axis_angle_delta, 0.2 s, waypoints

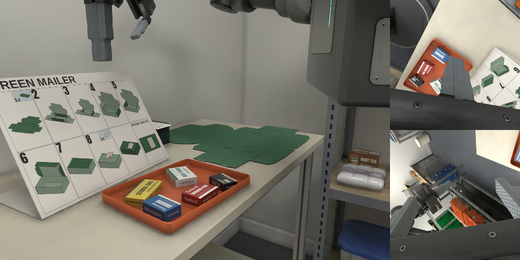R 531 -96 406, -3 84 -54, -20 -54 -82, 110. L 440 170 313, 1 0 -100, 100 -4 1, 0. Base. Camera 214 567 308, 23 -95 -23, -97 -23 -1

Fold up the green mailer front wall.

right position: -0.4 0.8 -1.0; rotation: -0.70 -0.49 0.51 17.5
left position: 0.0 0.0 0.0
base: 0.0 0.0 0.0
